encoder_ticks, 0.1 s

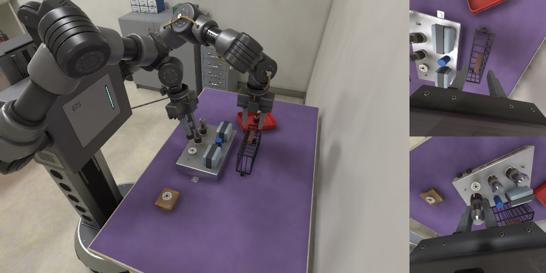R joints 138 -14 -112 98 -57 29 -146, 448 73 165, 24 -4 -97, 18 98 0, 25. L joints 122 1 -134 56 -73 50 48, 645 159 171, 0 0 -100, 100 -3 0, 44. Torso joints 580. Camera 722 -500 700, -27 69 -67, 94 34 -3
3619,1888,773,3167,1400,2380,388,25,3439,2062,527,2690,1215,2616,2597,44,580

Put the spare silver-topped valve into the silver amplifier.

3589,1875,746,3174,1423,2349,400,0,3439,2060,523,2686,1215,2621,2594,44,578
